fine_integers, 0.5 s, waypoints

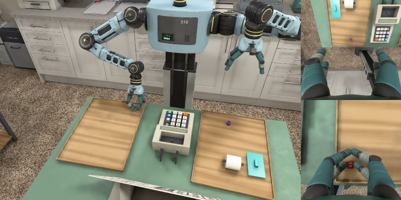R 339 -180 34, 42 2 -91, 5 -100 0, 0, tips 19 -5 131, 19 8 131, -19 14 131, -19 -17 131. L 357 313 370, 0 0 -100, 0 -100 0, 112, tips 19 66 131, 19 -66 131, -19 -66 131, -19 66 131. Base. Camera 1225 159 909, -73 -20 -66, -24 97 -4
33928,-17991,3361,-30558,-744,-6750,0,1860,-488,13069,1857,775,13080,-1857,1427,13098,-1857,-1674,13069,35717,31284,37046,31402,0,-31,11170,1857,6611,13104,1857,-6609,13104,-1857,-6607,13104,-1857,6614,13101,0,0,0

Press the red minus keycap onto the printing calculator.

33906,-17894,4789,-30393,-1699,-6691,4,1860,-222,12942,1857,310,12863,-1857,899,12939,-1857,-1141,12905,35699,31275,37054,31400,0,-35,11170,1857,6611,13104,1857,-6609,13104,-1857,-6607,13104,-1857,6614,13101,8,12,-1
